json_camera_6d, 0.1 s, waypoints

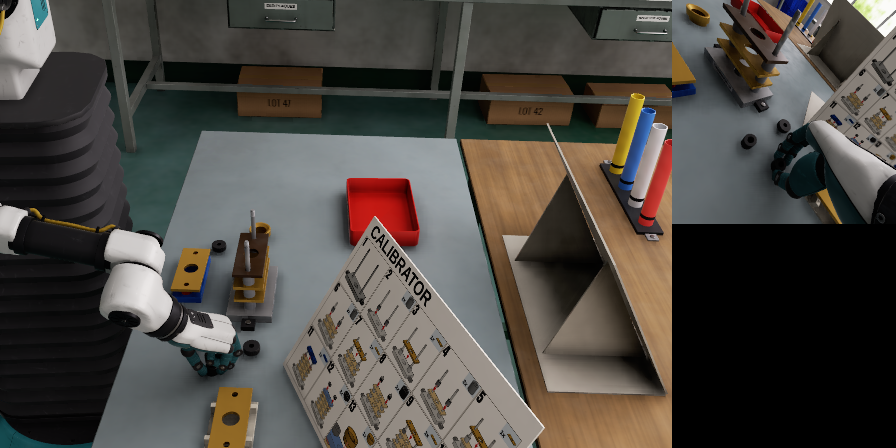R -201 229 1156, -3 81 59, 92 -21 34, 12, tips 15 33 124, 25 60 126, 6 59 125, -10 43 56, -22 41 51. Base. Camera 1683, 3 -81 -58
{"arm": {"position": [-0.201, 0.229, 1.156], "rotation": [-0.398, -0.550, 0.735, 0.917, -0.211, 0.339], "gripper": 0.012, "thumb": [0.015, 0.033, 0.124], "index": [0.025, 0.060, 0.126], "middle": [0.006, 0.059, 0.125], "ring": [-0.010, 0.043, 0.056], "little": [-0.022, 0.041, 0.051]}, "base": [0.000, 0.000, 0.000]}

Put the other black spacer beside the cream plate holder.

{"arm": {"position": [-0.200, 0.228, 1.156], "rotation": [-0.396, -0.550, 0.736, 0.918, -0.210, 0.337], "gripper": 0.017, "thumb": [0.015, 0.029, 0.124], "index": [0.025, 0.063, 0.126], "middle": [0.006, 0.063, 0.125], "ring": [-0.010, 0.043, 0.056], "little": [-0.021, 0.041, 0.051]}, "base": [0.000, 0.000, -0.001]}
